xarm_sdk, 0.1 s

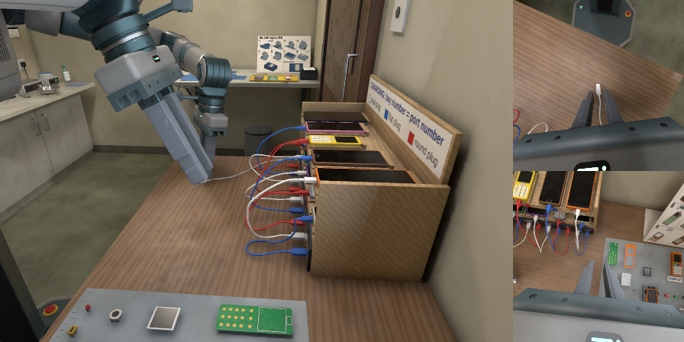R 516 -313 221, 40 -11 -91, -26 -97 0, 23. L 522 54 36, -16 -5 -99, -29 96 0, 24. Camera 524 -717 416, 16 88 -45, 98 -18 0
right.set_servo_cartesian([515.5, -313.0, 220.5, 179.9, -24.3, -14.8])
right.set_gripper_position(152)
left.set_servo_cartesian([522.4, 53.6, 36.3, 180.0, -9.8, -163.1])
left.set_gripper_position(159)

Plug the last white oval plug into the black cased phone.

right.set_servo_cartesian([515.4, -313.1, 220.6, 179.9, -24.3, -14.8])
left.set_servo_cartesian([521.4, 54.5, 32.9, 180.0, -9.7, -164.3])
